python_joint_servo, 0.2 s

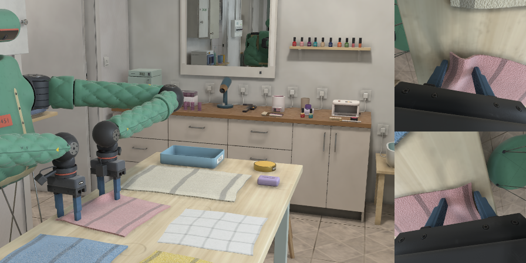R joints 94 60 -106 139 79 -80 -2, 514 -223 14, 4 0 -100, -99 16 -4, 56. L joints 87 29 -96 126 81 -85 -2, 546 -29 14, 3 -1 -100, 99 -16 3, 52. Torso joints 636. Camera 1322 -1441 582, -31 93 -21, 95 32 0
right.servo_j([1.640, 1.054, -1.851, 2.423, 1.382, -1.398, -0.028])
right.gripper.move(0.056)
left.servo_j([1.513, 0.505, -1.683, 2.197, 1.411, -1.484, -0.030])
left.gripper.move(0.052)
torso.move(0.636)

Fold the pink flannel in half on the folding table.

right.servo_j([1.636, 1.053, -1.848, 2.400, 1.406, -1.395, -0.053])
right.gripper.move(0.046)
left.servo_j([1.510, 0.500, -1.684, 2.174, 1.422, -1.486, -0.048])
left.gripper.move(0.042)
torso.move(0.635)
